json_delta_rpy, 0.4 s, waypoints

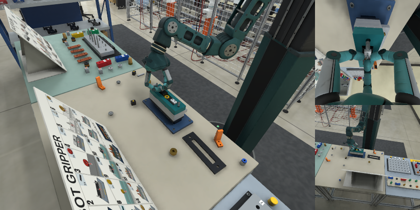R 473 103 106, -21 36 -91, -98 -5 21, 10, tips 0 -17 137, 14 8 137, -5 3 131. Base. Camera 595 658 551, -13 -72 -68, -99 14 4

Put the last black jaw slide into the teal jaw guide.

{"arm": {"position": {"x": 0.6, "y": 1.0, "z": -9.2}, "rotation": {"roll": 0.0, "pitch": 0.2, "yaw": 0.0}, "grip": 0.00, "thumb": {"thumb_x": 0.0, "thumb_y": 7.0, "thumb_z": -4.0}, "index": {"index_x": -7.0, "index_y": -10.0, "index_z": -7.2}, "middle": {"middle_x": -0.4, "middle_y": -0.4, "middle_z": 0.0}}, "base": {"forward": -0.1, "left": 0.0, "turn_left": 0.0}}
